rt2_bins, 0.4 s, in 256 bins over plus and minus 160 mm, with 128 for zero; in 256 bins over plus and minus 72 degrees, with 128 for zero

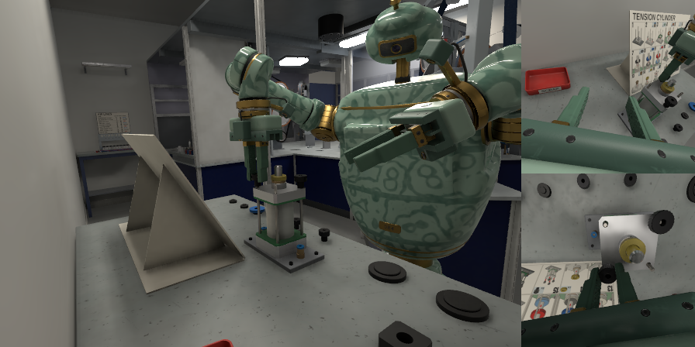R 527 -119 1018, 1 1 -100, -5 100 1, 22. L 537 118 1070, 61 -66 -43, -74 -68 0, 56. Base. Camera 893 317 1125, -64 -74 -18, -75 66 -5

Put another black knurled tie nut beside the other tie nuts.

0 128 128 132 128 128 131 254 128 128 128 128 128 128 126 128 128 128
